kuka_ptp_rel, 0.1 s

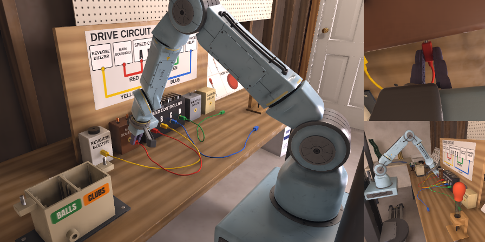R joints -12 45 -7 107 24 4 -18, 638 59 58, 42 0 -91, 0 -100 0, 13. Torso joints 531. Camera -63 600 523, 60 -69 -41, -75 -66 0

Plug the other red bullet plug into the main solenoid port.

PTP_REL {A1 0.00, A2 0.32, A3 -0.11, A4 -0.56, A5 -0.11, A6 0.34, A7 -0.05}
GRIP(0.0)
